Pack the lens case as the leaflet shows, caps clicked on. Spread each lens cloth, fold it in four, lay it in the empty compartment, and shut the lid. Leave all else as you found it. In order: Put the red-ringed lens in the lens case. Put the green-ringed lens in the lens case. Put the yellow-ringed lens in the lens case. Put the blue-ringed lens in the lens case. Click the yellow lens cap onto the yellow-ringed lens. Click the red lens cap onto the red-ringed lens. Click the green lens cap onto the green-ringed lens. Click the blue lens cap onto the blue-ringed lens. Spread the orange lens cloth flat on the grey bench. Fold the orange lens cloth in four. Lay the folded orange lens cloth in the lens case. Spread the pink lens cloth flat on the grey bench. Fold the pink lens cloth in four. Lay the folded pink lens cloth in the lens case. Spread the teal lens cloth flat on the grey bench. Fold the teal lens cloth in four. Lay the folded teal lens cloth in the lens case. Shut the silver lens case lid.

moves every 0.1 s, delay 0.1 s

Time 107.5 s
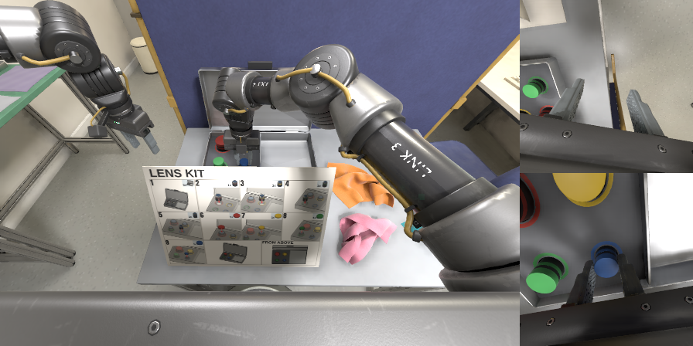C554 R486636361500600491600500498031e528544325 L416607352500600500406500535060e377520308 E500554

hold
R500502500
R500503500
R500504499
R500503500
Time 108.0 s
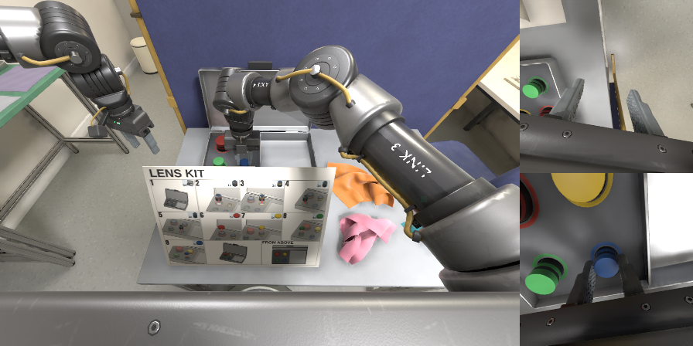C554 R486637361500600491600500498031e528544325 L416607352500600500406500535060e377520308 E500554

R500503500
R500501500
hold
hold
R500501500500500500514
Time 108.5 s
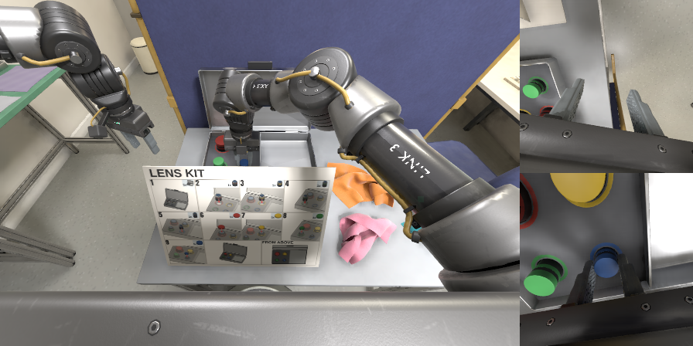C554 R486638361500600491600500498031e527545325 L416607352500600500406500535060e377520308 E500554

R500500500500500500512
hold
hold
hold
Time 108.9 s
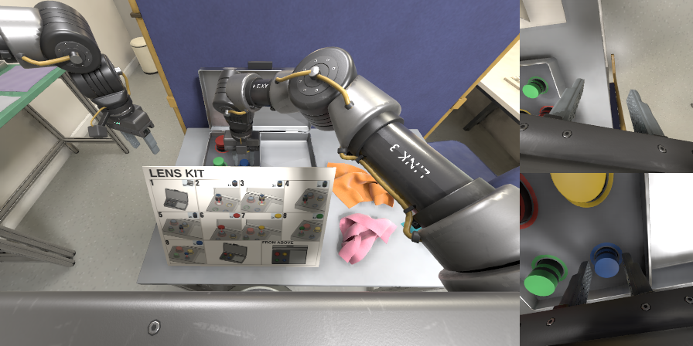C554 R486637361500600491600500498043e527545325 L416607352500600500406500535060e377520308 E500554

hold
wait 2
R501491499 L502497499500502500500
R502480499 L503495499500503500500e504491499
R504465499 L505491498500505500500
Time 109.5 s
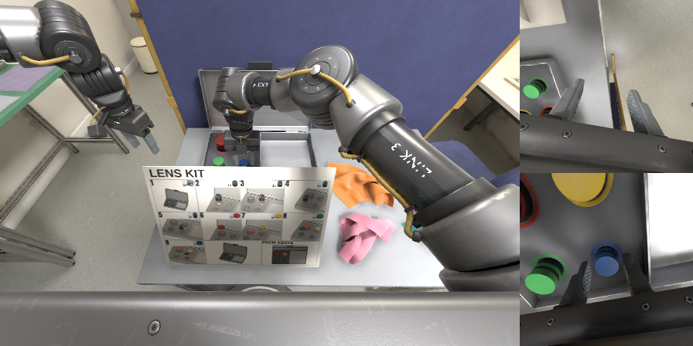C554 R487636361500600491600500498043e528544324 L417606351500600500407500536060e377520308 E500554

R507457499 L506489498500506500503
R513457499501505500500 L507488498500506500500
R518463498501511500500 L507488498500507500500
R526470496501516499500 L507488498500507500500
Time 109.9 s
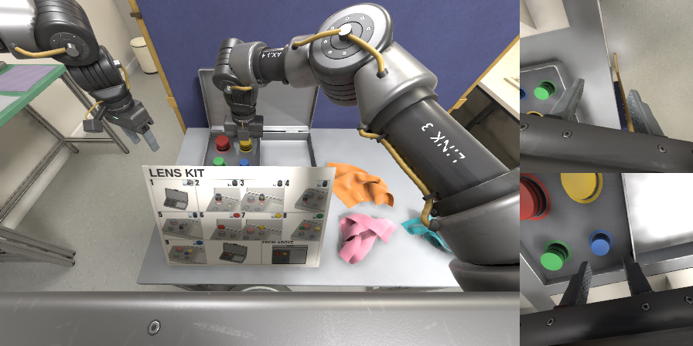C553 R490620361499600492600500494043e533533326 L419602351500600500410500543060e379516308 E500554

R531474495502518499500 L507487498500507500497
R534476494502519499500e543478504 L507487498500507500500e506488499
R534476494502520499500e541474500 L508487498500507500500e508485499
R534476493502520499500e538476498 L508487498500507500500
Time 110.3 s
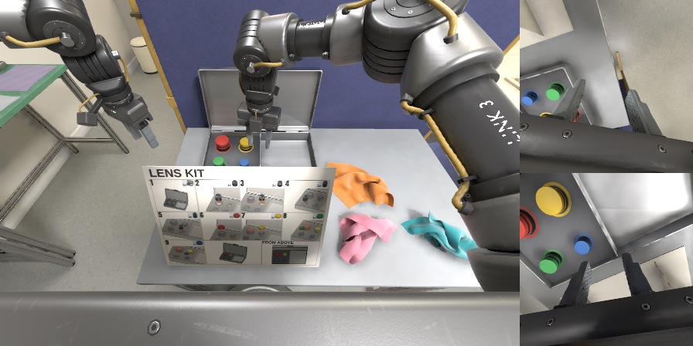C554 R503609358499600496594500467043e553521327 L422597350500600500415500553057e381511307 E500554

R533477493502520499500e537481497 L507488498500507500500
R533477494502520499500e535477493 L507487498500507500500
R532477495502519499500e532476491 L507487498500507500500
R531479494501519499500e530480491 L508487498500507500503
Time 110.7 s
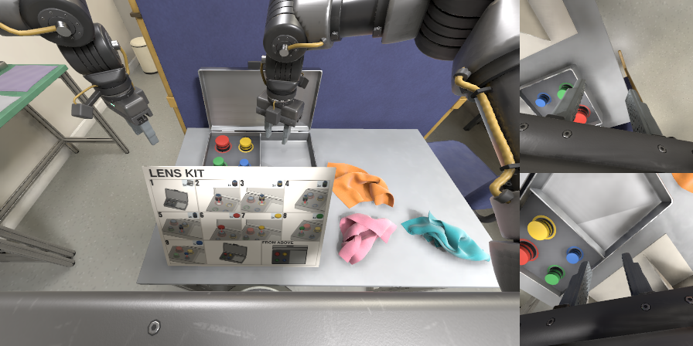C554 R516600356499600499582500443043e567512325 L425592349500600500420500561057e383507306 E500554

R529480493500519499504e528483491 L508487498500507500500e508487498
R526482494500520500500e525484491 L508488498500507500495e509486497
R525483494500520500500e522484490 L507487499500507500500e507488497
R524484493500520500500e522487490 L507488497500507500500
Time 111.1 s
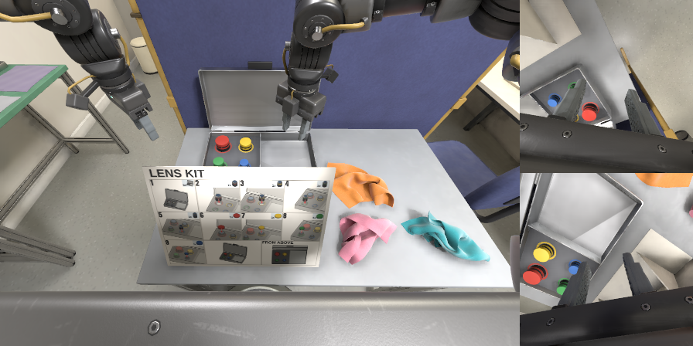C554 R525594354499600500567501426047e575508322 L427588349500600500426500567054e385504306 E500554

R524484493500519500500e522489490 L506487498500507500500
R523484493499519500500e520487489 L506488498500507500500
R523483493499520500500e518484487 L507487498500508500500
R523484494500520500500e518485487 L508487498500508500503
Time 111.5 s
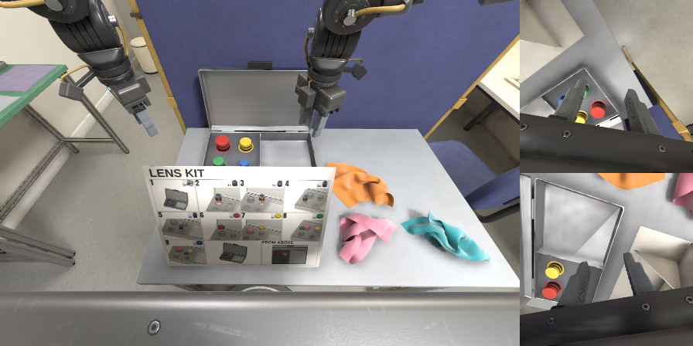C554 R535587351499600500542500409047e585501317 L430582348500600500434500575054e387500304 E500554

R523484493500520500500e519489487 L507487498500507500500e509488496
R524484494500520499500e518488486 L507488498500507500500e509488496
R524484493499520500505e516485484 L507488498500507500494
R523483493500519500500 L507488497500507500500
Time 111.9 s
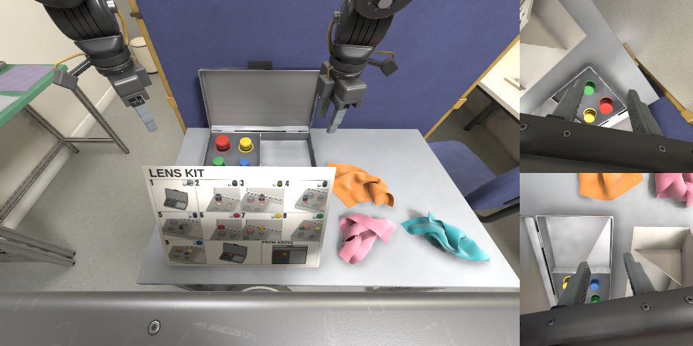C554 R543581349500600500519500402047e591497313 L432578347500600500440500580057e389496303 E500554

R523483493500519500503 L507488498500507500500
R523484493500519500500 L506489498500506500500
R522485493499519500500e515491485 L506490499500505500500
R518488494499515500500e510490486 L504492500500504500500
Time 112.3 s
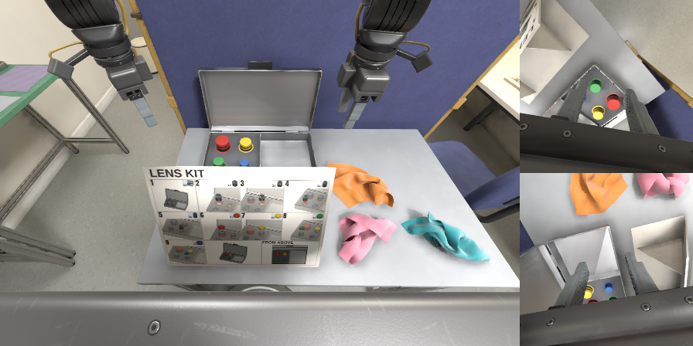C554 R553574346499600500490500400050e600493305 L435573346500600500448500586051e392493302 E500554

R511491496500510499500e506493490 L503494499500504500500
R505495498500505499500e503498496 L501497499
Re501499499
hold
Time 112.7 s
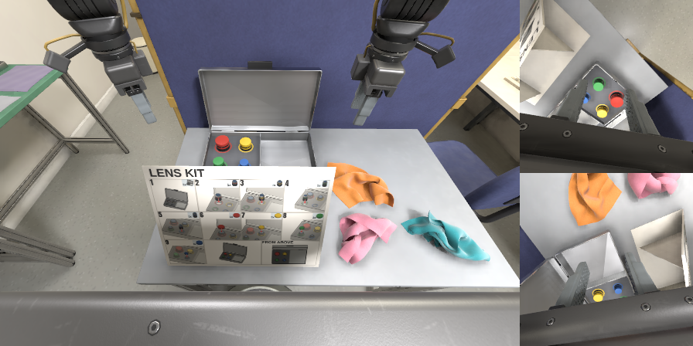C553 R556571345500600500481500402050e602491303 L436571346500600500451500587051e393491302 E500554

hold
hold
E493500
R500500500 E475500
E446499
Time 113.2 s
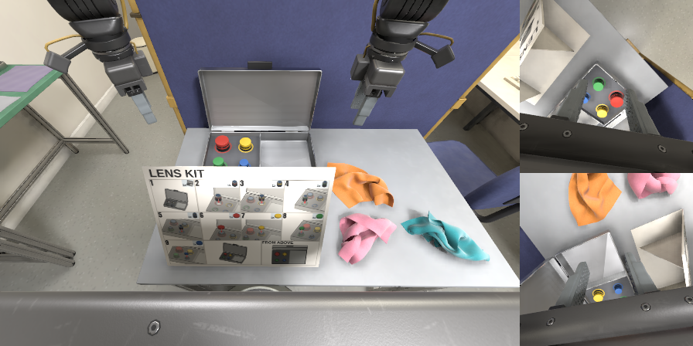C554 R555572345500600500482500402050e601491304 L435572345500600500450500587051e392491300 E499554

E414498
E384496
E361495
E346495
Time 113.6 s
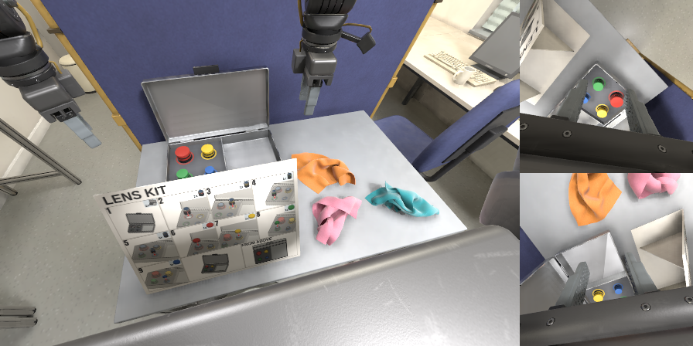C553 R520572357500600500511500401050e576491330 L405572322500600500427500569051e377492266 E483554

E340495
E344495
E358495
E380496
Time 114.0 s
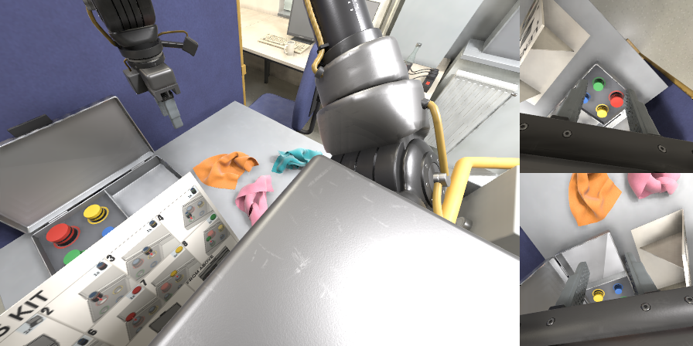C552 R431572337500600500576500435050e490491356 L370572234500600500400500501051e387492174 E440552

E409497
E444498
hold
hold
